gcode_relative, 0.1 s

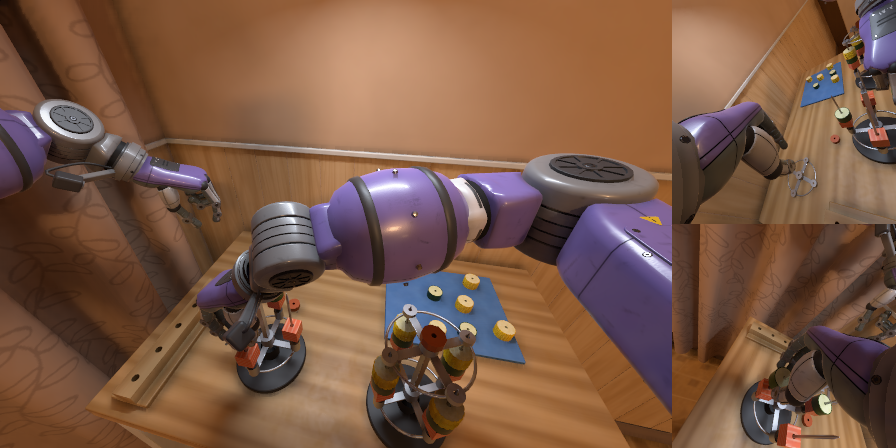R 329 151 180, 0 0 -100, 38 93 0, 29, tips 15 24 124, 24 67 125, 6 69 125, -10 43 56. L 524 261 261, 13 -10 -99, -36 92 -14, 10, tips 15 -29 124, 15 -65 125, 7 -43 74, -10 -40 66. Base. Camera 115 0 534, 82 0 -57, 0 -100 0

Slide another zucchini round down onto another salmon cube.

T1 G91 G1 X-0.1 Y0.1 Z-2.2 A0.0 B0.0 C0.0 S14.0
